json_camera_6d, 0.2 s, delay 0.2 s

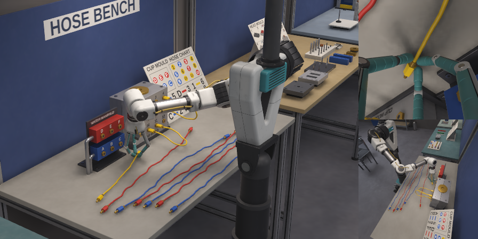R -187 148 2492, -3 76 65, -94 -24 24, 9, tips 0 -15 200, 2 2 200, -13 7 200. Base. Camera 1159, 0 -92 -40
{"arm": {"position": [-0.187, 0.148, 2.492], "rotation": [-0.343, 0.598, -0.725, -0.939, -0.245, 0.242], "gripper": 0.009, "thumb": [0.000, -0.015, 0.200], "index": [0.002, 0.002, 0.200], "middle": [-0.013, 0.007, 0.200]}, "base": [0.000, 0.000, 0.000]}

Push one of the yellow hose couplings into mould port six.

{"arm": {"position": [-0.149, 0.091, 2.489], "rotation": [-0.081, 0.604, -0.793, -0.992, -0.127, 0.004], "gripper": 0.027, "thumb": [0.000, 0.009, 0.190], "index": [-0.026, -0.016, 0.183], "middle": [0.017, -0.010, 0.185]}, "base": [0.000, 0.000, 0.000]}
